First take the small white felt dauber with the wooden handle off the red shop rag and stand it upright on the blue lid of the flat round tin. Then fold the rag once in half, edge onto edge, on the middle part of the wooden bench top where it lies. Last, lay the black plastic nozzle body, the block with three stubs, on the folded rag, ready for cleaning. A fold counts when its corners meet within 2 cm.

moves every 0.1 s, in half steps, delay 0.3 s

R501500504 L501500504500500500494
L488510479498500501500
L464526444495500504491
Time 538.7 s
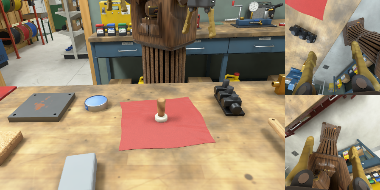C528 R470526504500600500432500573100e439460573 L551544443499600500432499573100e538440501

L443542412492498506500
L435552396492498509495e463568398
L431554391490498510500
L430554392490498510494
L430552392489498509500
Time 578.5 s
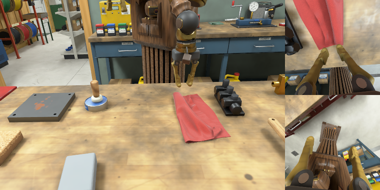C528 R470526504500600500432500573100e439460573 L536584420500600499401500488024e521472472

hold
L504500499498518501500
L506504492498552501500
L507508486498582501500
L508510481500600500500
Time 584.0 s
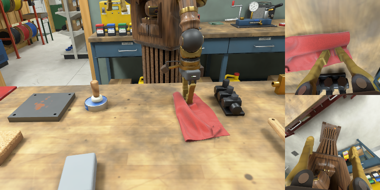C528 R470526504500600500432500573100e438460573 L538596412500600500487500599015e540477456

hold
hold
hold
hold
hold
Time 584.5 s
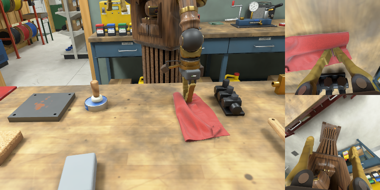C528 R470526504500600500432500573100e439460573 L538596412500600501487499599005e540476456

hold
hold
hold
hold
hold
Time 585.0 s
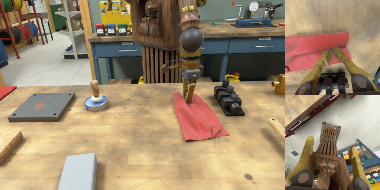C528 R470526504500600500432500573100e439460573 L538596412500600501487499599005e540476457

hold
hold
hold
hold
hold
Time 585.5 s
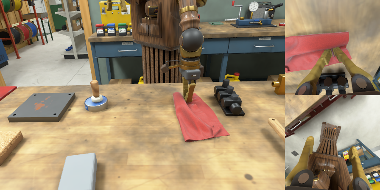C528 R470526504500600500432500573100e439460573 L538596412500600501487499599005e540476457

hold
hold
hold
hold
hold
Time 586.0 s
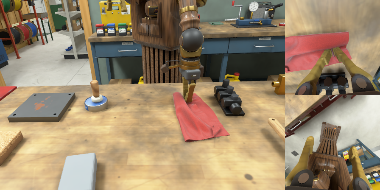C528 R470526504500600500432500573100e439460573 L538596412500600501487499599005e540476457

hold
hold
hold
hold
hold
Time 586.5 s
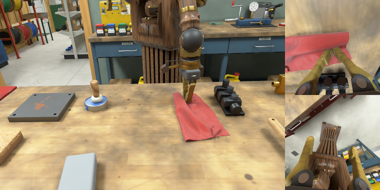C528 R470526504500600500432500573100e439460573 L538596412500600501487499599005e540476457

hold
hold
hold
hold
hold
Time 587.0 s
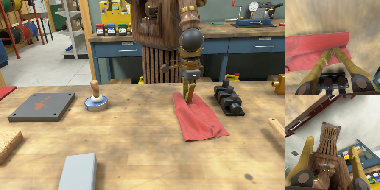C528 R470526504500600500432500573100e439460573 L538596412500600501487499599005e540476457

hold
hold
hold
hold
hold
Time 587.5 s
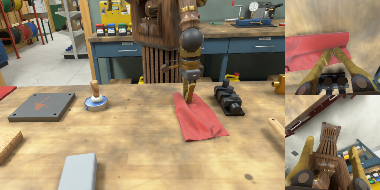C528 R470526504500600500432500573100e439460573 L538596412500600501487499599005e540476457

hold
hold
hold
hold
hold
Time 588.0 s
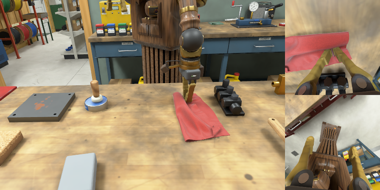C528 R470526504500600500432500573100e439460573 L538596412500600501487499599005e540476457

hold
hold
hold
hold
hold
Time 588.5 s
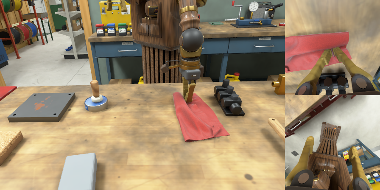C528 R470526504500600500432500573100e439460573 L538596412500600501487499599005e540476457

hold
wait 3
L503498503498500501495
hold
hold
hold
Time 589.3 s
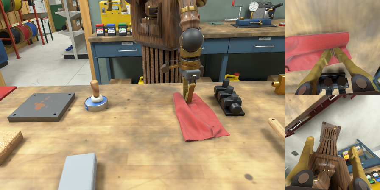C528 R470526504500600500432500573100e439460573 L538596412500600501487499599005e540476457

hold
L504498502
L504494502
L500472497
L498452494
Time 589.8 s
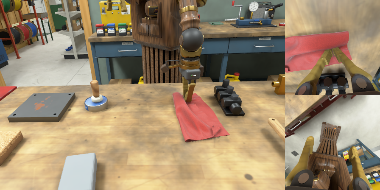C528 R470526504500600500432500573100e438460573 L538595412500600500487500599002e540476456

L498454494
hold
hold
hold
hold
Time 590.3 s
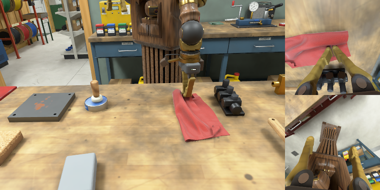C528 R470526505500600500432500573100e439460573 L537589411500600500487500599002e540472459

hold
hold
hold
hold
hold
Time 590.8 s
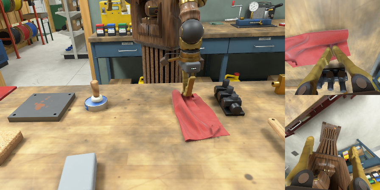C528 R470526505500600500432500573100e439460573 L537589411500600500487500599002e540472459

hold
hold
hold
hold
hold
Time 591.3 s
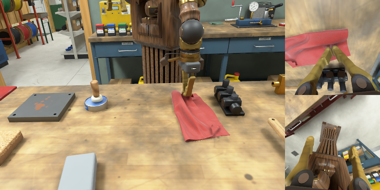C528 R470526504500600500432500573100e438460573 L537589411500600500487500599002e540472459

hold
hold
hold
hold
hold
L502494499
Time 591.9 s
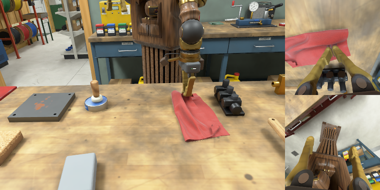C528 R470526504500600500432500573100e438460573 L537589411500600500487500599002e540472459

L490476490
L474456478
L458450467
L448456465
L441472469
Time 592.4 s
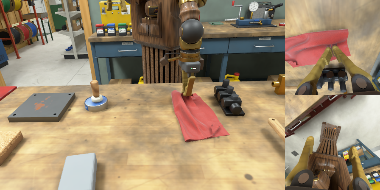C528 R470526504500600500432500573100e438460573 L536588410499600500487500599002e539472459

L440482471e446558498
L456490482e457556494
Le470548491
L494498499
L503498503500500500500
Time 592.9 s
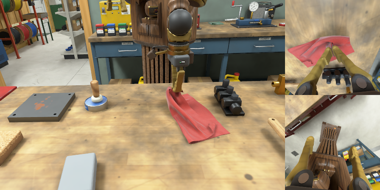C528 R470526504500600500432500573100e439460573 L525580403500600500487500599002e533473462

L503498503
hold
hold
hold
hold
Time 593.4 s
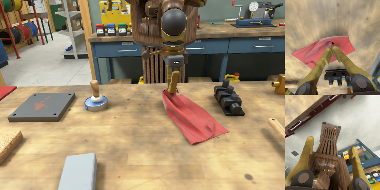C528 R470526504500600500432500573100e439460573 L522580402500600500487500599002e530475463

hold
hold
hold
hold
hold
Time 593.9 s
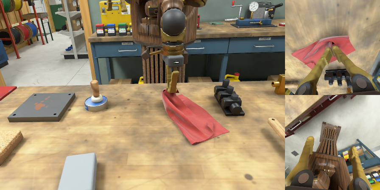C528 R470526504500600500432500573100e439460573 L522580402500600500487500599002e530475463

hold
hold
hold
hold
hold
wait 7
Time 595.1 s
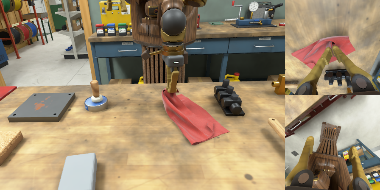C528 R470526504500600500432500573100e439460573 L522580402500600500487500599002e530475463

hold
hold
hold
hold
hold
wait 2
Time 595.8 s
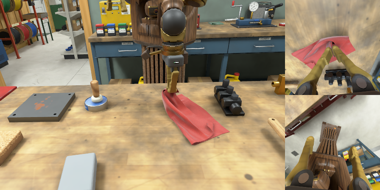C528 R470526504500600500432500573100e439460573 L522580402500600500487500599002e530475463

hold
hold
hold
hold
hold
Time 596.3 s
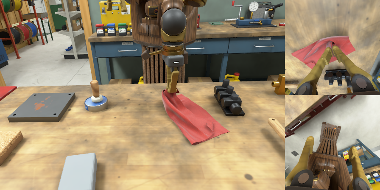C528 R470526504500600500432500573100e439460573 L522580402500600500487500599002e530475463

hold
hold
hold
hold
hold
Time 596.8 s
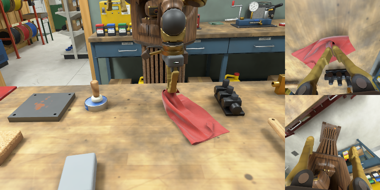C528 R470526504500600500432500573100e439460573 L522580402500600500487500599002e530475463

hold
hold
hold
hold
hold
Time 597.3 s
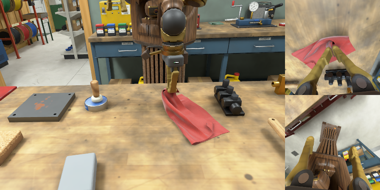C528 R470526504500600500432500573100e439460573 L522580402500600500487500599002e530475463

hold
hold
hold
hold
hold
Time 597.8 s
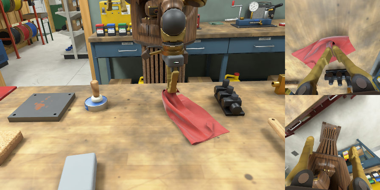C528 R470526504500600500432500573100e439460573 L522580402500600500487500599002e530475463

hold
hold
hold
hold
hold
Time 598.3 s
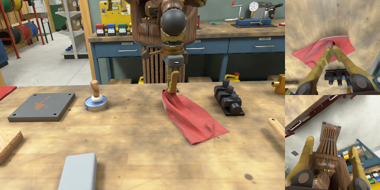C528 R470526504500600500432500573100e439460573 L522580402500600500487500599002e530475463

hold
hold
L520510525521492506500
L534522547543484511500
L549532563561478517500
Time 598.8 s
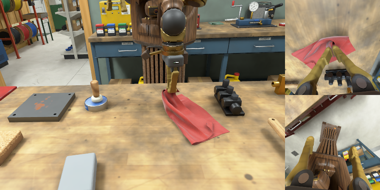C528 R470526504500600500432500573100e439460573 L522580402500600500487500599002e530475463

L553534568566476518500
L552532569569476518500
L547528567565478516500
L535518549546484512500
L522508526524490507500
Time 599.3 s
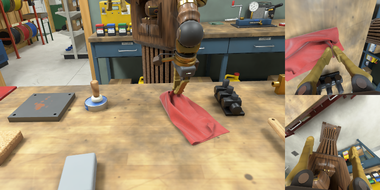C528 R470526504500600500432500573100e438460573 L529586412490594533477466591002e540481454

hold
hold
L501498504
hold
hold
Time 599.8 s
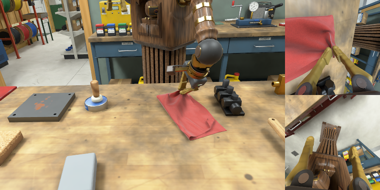C528 R470526504500600500432500573100e439460573 L534589419480582554472442577002e549491447

hold
L501496504
L501496504
hold
L501498504
hold
